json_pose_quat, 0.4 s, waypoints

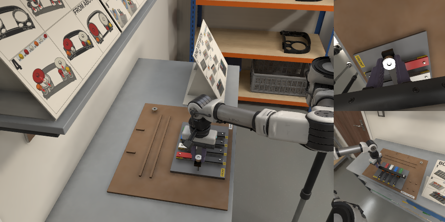R 642 182 85, 0 0 -100, 100 -10 0, 22. Base. Camera 573 1006 915, 17 -78 -60, -98 -20 -2
{"arm": {"position": [0.642, 0.182, 0.085], "rotation": [0.001, -0.741, -0.672, 0.002], "gripper": 0.022}, "base": [0.000, 0.000, 0.000]}

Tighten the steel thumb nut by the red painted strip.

{"arm": {"rotation": [0.002, -0.971, -0.238, 0.002], "gripper": 0.012}}
